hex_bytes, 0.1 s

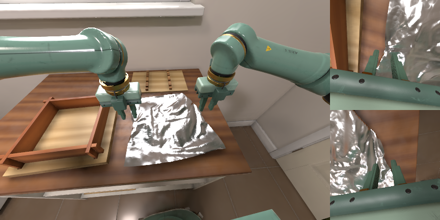R 156 313 276, 0 100 0, 99 0 13, 28. L -127 309 236, 0 100 -1, 99 0 13, 28. Base. Head -10 50. Camera 374, 0 77 64, 100 0 0

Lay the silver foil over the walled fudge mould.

7FF7F7884800800800BFC7FF805880800800800BDF800800800800800
